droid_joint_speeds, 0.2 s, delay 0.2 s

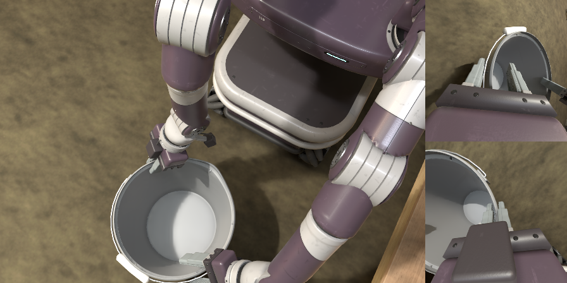R joints -12 54 28 96 45 -28 6, 478 -174 244, 41 -25 -88, -62 -78 -7, 13. L joints -1 83 13 45 75 44 93, 641 28 261, 31 -67 -67, -56 -70 44, 50. Torso joints 207. Camera 602 46 1148, -26 -14 -96, -51 86 1

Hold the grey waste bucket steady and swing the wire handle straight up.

[0.00, 0.00, 0.00, 0.00, 0.00, 0.00, 0.00, 0.92, -0.02, -0.29, 0.18, 0.20, 0.02, -0.07, -0.41, 0.47, 0.000]
